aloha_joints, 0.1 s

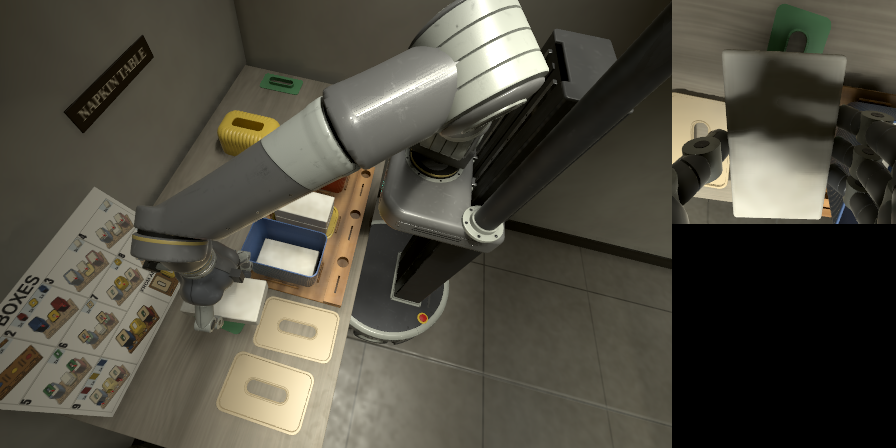R joints -79 40 -41 97 14 64 91, 437 433 191, 0 2 -100, 13 -99 -2, 85, tips 0 -58 176, 30 51 178, 0 51 178, -30 51 178. Torso joints 779. Base. Camera 204 553 836, 7 -48 -88, -96 -26 7
[-1.378, 0.690, -0.721, 1.695, 0.249, 1.117, 1.588, 0.56, 0.000, -0.058, 0.176, 0.030, 0.051, 0.178, 0.000, 0.051, 0.178, -0.030, 0.051, 0.178, 0.779, 0.000, 0.000, 0.000]

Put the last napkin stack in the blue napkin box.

[-1.427, 0.591, -0.766, 1.848, 0.219, 1.066, 1.604, 0.46, 0.000, -0.048, 0.176, 0.030, 0.045, 0.178, 0.000, 0.045, 0.178, -0.030, 0.045, 0.178, 0.779, 0.000, 0.000, 0.000]
